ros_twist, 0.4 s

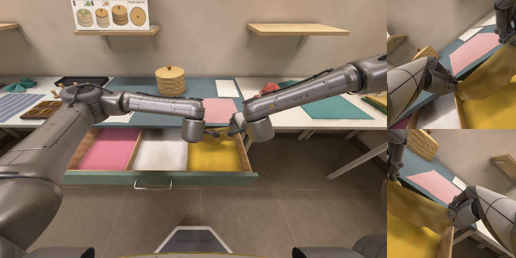R 593 -203 830, 28 0 -96, 96 0 28, 0, tips 20 55 126, 26 67 137, 7 63 136, -11 62 131. L 594 -17 825, 28 0 -96, -96 1 -28, 0, tips 18 -47 134, 28 -59 137, 6 -58 136, -11 -52 131. Base. Head 0 46. Camera 136 -1 1305, 69 0 -72, 0 -100 0

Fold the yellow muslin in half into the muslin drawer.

right_twist: {linear: {x: -0.029, y: 0.003, z: -0.106}, angular: {x: 0.00, y: -0.02, z: 0.00}}
right_gripper: {position: 0.000}
right_thumb: {thumb_x: 0.000, thumb_y: 0.000, thumb_z: 0.000}
right_index: {index_x: 0.000, index_y: 0.000, index_z: 0.000}
right_middle: {middle_x: 0.000, middle_y: 0.000, middle_z: 0.000}
right_ring: {ring_x: 0.000, ring_y: 0.000, ring_z: 0.000}
left_twist: {linear: {x: -0.027, y: -0.001, z: -0.100}, angular: {x: 0.00, y: -0.03, z: 0.00}}
left_gripper: {position: 0.000}
left_thumb: {thumb_x: 0.000, thumb_y: 0.000, thumb_z: 0.000}
left_index: {index_x: 0.000, index_y: 0.000, index_z: 0.000}
left_middle: {middle_x: 0.000, middle_y: 0.000, middle_z: 0.000}
left_ring: {ring_x: 0.000, ring_y: 0.000, ring_z: 0.000}
cmd_vel: {linear: {x: 0.000, y: 0.000}, angular: {z: 0.000}}
head: {pan: 0.00, tilt: 0.00}
